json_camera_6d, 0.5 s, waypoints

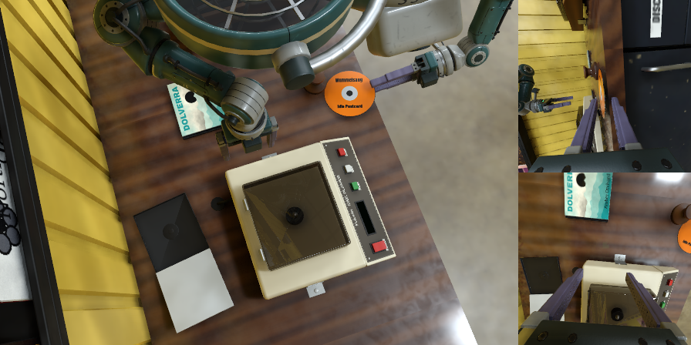R -21 -48 939, 0 27 96, 95 -30 8, 80. L 275 -205 1117, -94 32 15, 22 20 96, 26. Camera 1034, 0 -27 -96
{"right": {"position": [-0.021, -0.048, 0.939], "rotation": [-0.310, -0.916, 0.254, 0.951, -0.300, 0.080], "gripper": 0.080}, "left": {"position": [0.275, -0.205, 1.117], "rotation": [-0.276, -0.926, 0.256, 0.220, 0.198, 0.955], "gripper": 0.026}}

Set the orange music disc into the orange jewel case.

{"right": {"position": [-0.021, -0.048, 0.939], "rotation": [-0.310, -0.916, 0.254, 0.951, -0.300, 0.080], "gripper": 0.080}, "left": {"position": [0.275, -0.205, 1.117], "rotation": [-0.277, -0.926, 0.256, 0.219, 0.199, 0.955], "gripper": 0.000}}
